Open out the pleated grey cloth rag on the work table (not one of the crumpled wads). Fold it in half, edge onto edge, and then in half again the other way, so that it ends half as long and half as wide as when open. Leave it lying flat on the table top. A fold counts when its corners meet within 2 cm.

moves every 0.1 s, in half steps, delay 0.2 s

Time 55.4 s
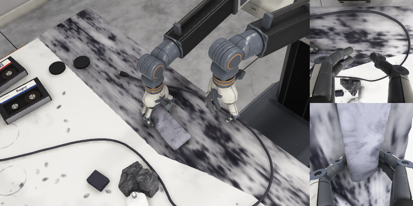C551 R472756446500600500419500442069t500456646i512542648m488543647e490694464 L522724418500600500561500421034t500527646i512475646m488475647e543666432

R508498506i500505500
R508496506t500498500i500501500
R507496505
hold
hold
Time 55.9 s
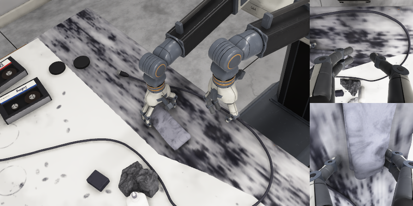C551 R473756447500600500419500442090t500446645i512554647m488553646e491694465 L522724418500600500561500421034t500527646i512475646m488475647e543666432

R498496500
R495492497
R493482495
R493470495
R493454497
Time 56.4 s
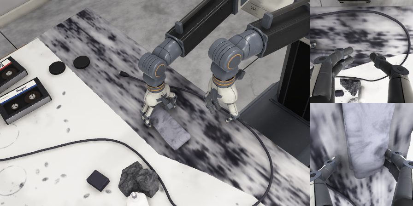C551 R472755446500600500419500442090t500446645i512553647m488553646e490693464 L522724418500600500561500421034t500526646i512475646m488475647e543666432

R498442500
R504432509
R513428522
R521430540
R529438555
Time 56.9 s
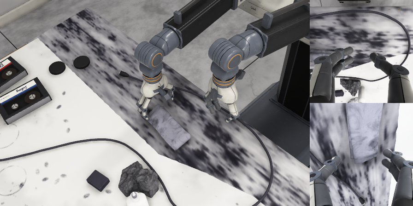C551 R472740447500600500419500442090t500446645i512553647m488553646e490681466 L522724418500600500561500421034t500527646i512475646m488475647e543665432

R533448564
R534456568
R531464565
R529472557
R524480544
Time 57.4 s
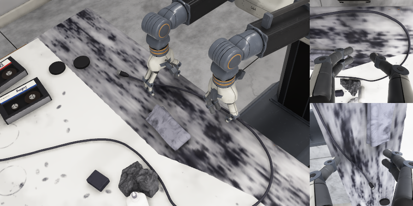C551 R480728463499600500419499442090t500446645i512553647m488553646e498670481 L522724418500600500561500421034t500526646i512475646m488475647e543666432

R518484533
R509490521
hold
hold
R502498500
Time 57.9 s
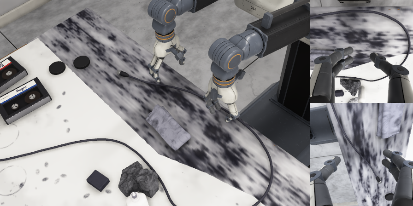C551 R483725470500600500419500442090t500446645i512553647m488553646e502668487 L522724418500600500561500421034t500526646i512475646m488475647e543666432

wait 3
R502498502
hold
hold
R502510483
R504526464500498500500
R504544446
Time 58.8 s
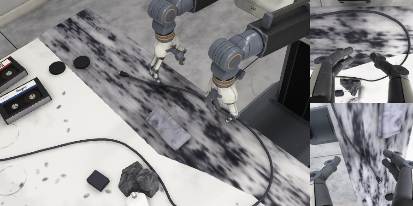C551 R484726469500600500419500442090t500446645i512553647m488553646e502669486 L522724418500600500561500421034t500526646i512475646m488475647e543666432

R504556438498498500500
R504568438498498500500
R504572446
R501564461500498500500
R501552477
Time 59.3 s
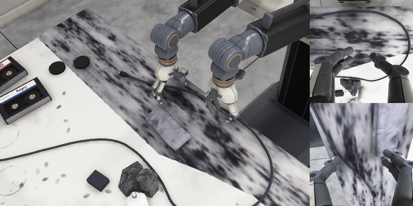C551 R484742454500600500420500440090t500446645i512553647m488553646e501682472 L522724418500600500561500421034t500526646i512475646m488475647e543666432

R502538491498496500500
R504526499
R502510502
hold
hold
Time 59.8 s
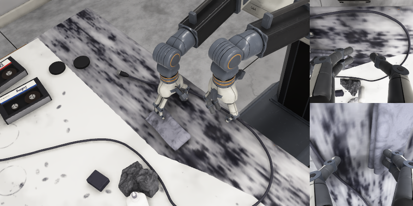C551 R484752451500600500421500438090t500446645i512553647m488553646e501690470 L522724418500600500561500421034t500527646i512475646m488475647e543666432

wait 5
R503496505
R508496506
R510498510
R512498510
R512498510
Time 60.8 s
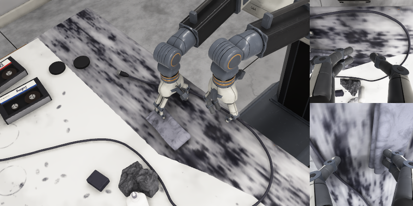C551 R485751452500600500421500439090t500446645i512553647m488553646e502690471 L522724418500600500561500421034t500527646i512475646m488475647e543666432

R510496508
hold
R503498503
R502498502
hold
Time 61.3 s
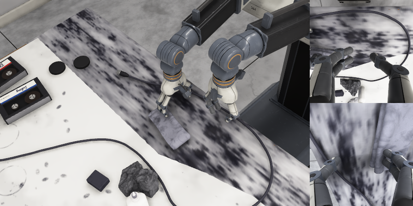C551 R487752453500600500421500439090t500446645i512553647m488553646e504690472 L522724418500600500561500421034t500526646i512475646m488475647e543666432

R502496502
R505496503
R508498506
R510498508
R510496508
R510494508
R508492506
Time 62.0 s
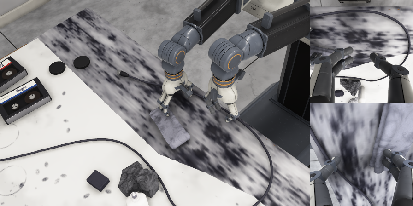C551 R489752454500600500421500439090t500446645i512553647m488553646e505690473 L522724418500600500561500421034t500526646i512475646m488475647e543666432

R505486505
R505480503
R503474503
R502472502
hold
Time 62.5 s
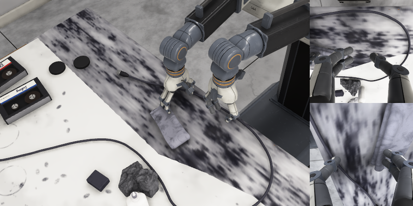C551 R490748455500600500421500439090t500446645i512553647m488553646e507687474 L522724418500600500561500421034t500527646i512475646m488475647e543666432

hold
R500496502
hold
R500496502498500500500 L500498502
R496490501487504497500 L483504506498504500500
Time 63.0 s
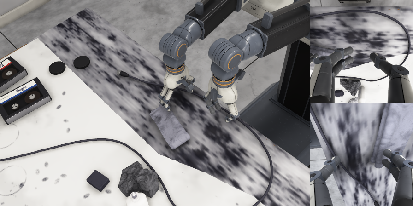C551 R490746455500600500421500439090t500446645i512553647m488553646e506685474 L522724418500600500561500421034t500527646i512475646m488475647e543666432

R486484501474508492500 L461510511496508501500
R473482498467510489500 L436518518496510501500
R462486496465510489500 L421526524496510501500
R456492494465510489500 L416532527496510501500
R456500494465510489500 L418536527496510501500
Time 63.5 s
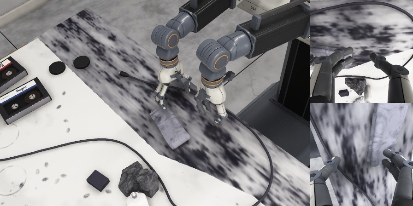C551 R485743454506597479417493444090t500446645i512553647m488553646e500684484 L510728421500600498556498417034t500526646i512475646m488475647e532669435

R458508495465510491500 L420542528497510503500
R462518496465512491500 L422546528498510502500
R469528497465512489500 L431552530498510502500
R477534497465510489500 L439556530497510503500
R485532499470508492500 L455556527497510503500
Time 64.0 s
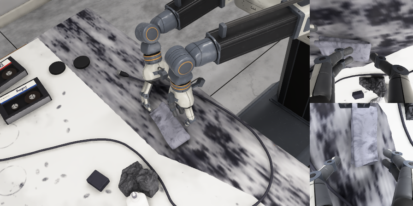C551 R474747451511585449411485456090t500446645i512553647m488553646e488693497 L489740428499600496548497412034t500527646i512475646m488475647e513679441

R492526502476508495500 L470548521497508503500
R498520502 L483536516
R502514502496502499500 L494526512
R502506500 L499512504500500500500
hold
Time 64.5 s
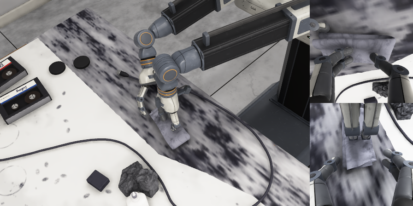C551 R471754451512575435409483463090t500446645i512553647m488553646e486704504 L482752433497600493543495410034t500526646i512475646m488475647e507689446

L502498502
hold
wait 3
R504496501
hold
hold
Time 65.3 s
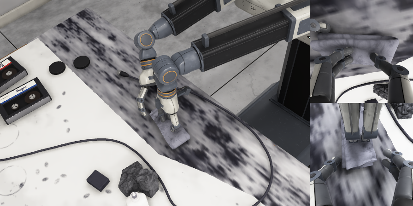C551 R471754451512575435409483463090t500446645i512553647m488553646e486705504 L482753433498600494543495410034t500526646i512475646m488475647e507690446

hold
R500498498 L502498502
R498498498 L502498502500502500500
R496496499 L505498503500506500500
R496496499 L507498503500506500500
L507498503500506500500
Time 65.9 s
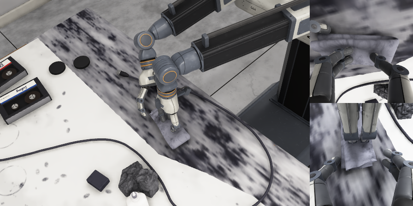C551 R471754450512575435409483463090t500446645i512553647m488553646e485705503 L482753433498600494541495409034t500526646i512475646m488475647e507690446

R500498498 L507498503500508500500
R500496498
R498496500 L505496503500504500500
hold
hold
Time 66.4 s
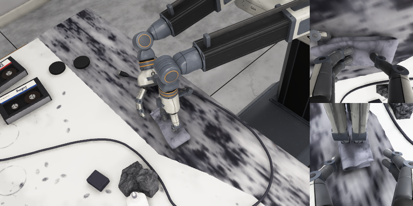C551 R470754450512575435409483463090t500446645i512553647m488553646e484705503 L483753433497600494537495407034t500526646i512475646m488475647e508690447

hold
R504490499t500510500i500492500m500491500 L504478499
R504484501t500513500i500488500m500487500 L510456498
R504478501t500512500i500488500 L523434493
R504476501500500502500i500488500m500488500 L538422487
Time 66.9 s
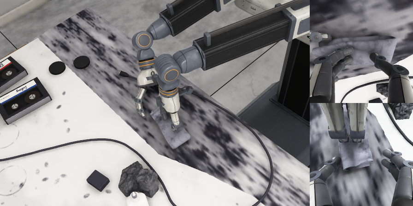C551 R470753450512575435409483463077t500453645i512548647m488547646e484704503 L483749433497600494536495407034t500526646i512475646m488475647e509687446

R506476501510500506500t500503500i500488500m500488500 L555424479
R508476500519502510500t500503500i500488500m500488500 L566432475500502500500
R508476498525502511500t500508500i500488500m500488500 L575444471
R510476500525502511500t500512500i500489500m500490500 L581454469500500500500
R512476499525502511500t500512500i500495500m500495500 L585464469
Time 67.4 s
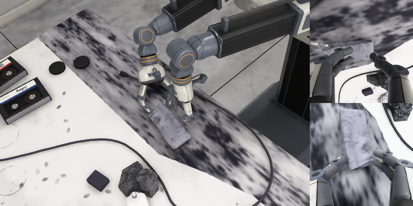C551 R471748450507582444409482462052t500461645i512531647m488530647e488696499 L497732428497600494536495407034t500526646i512475646m488475647e522672442

R512476499525504513500i500499500m500499500 L585468469
R514478497525504513500t500506499i500493499m500494499 L577474470
R516482498525502511500t500503500i500498500m500498500 L568480474
R518488498525502511500t500507499i500494499m500495499 L553486482
R520496498525502513500t500516495i500489496m500489497 L540490487
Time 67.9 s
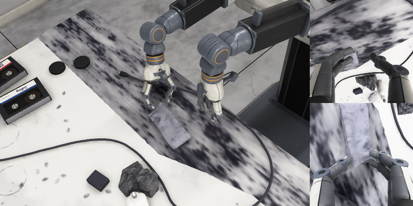C551 R474743450497593463410481460031t500474645i512522646m488522646e495686489 L517725420497600494536496407034t500526646i512475646m488475647e541666437

R520504496525502513500t500501500i500501500m500501500 L523494493
R514510497525502511500m500504501
R510514498525504511500t500492503
R506512499523504511500
R504510499516502507500
